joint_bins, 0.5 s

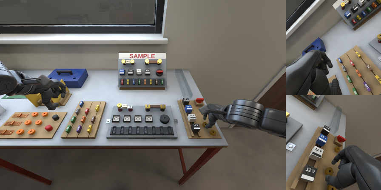R joints 88 74 -96 130 45 -69 76, 422 -297 42, 0 1 -100, 99 -17 0, 19, tips 15 23 125, 15 71 125, 6 43 74, -10 40 66, -21 40 59. L joints 89 79 -72 124 71 -75 45, 432 332 164, 0 0 -100, -100 1 0, 19, tips 17 -23 107, 17 -71 108, 6 -43 74, -10 -40 66, -21 -39 60. Torso joints 276. Base. Head 0 40. Camera 103 0 511, 73 0 -68, 0 -100 0

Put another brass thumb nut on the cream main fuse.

120 128 125 126 118 134 132 51 128 128 128 128 128 128 128 128 128 128 128 128 128 128 128 128 128 128 128 128 128 128 51 128 128 128 128 128 128 128 128 128 128 128 128 128 128 128 128 128 128 128 128 128
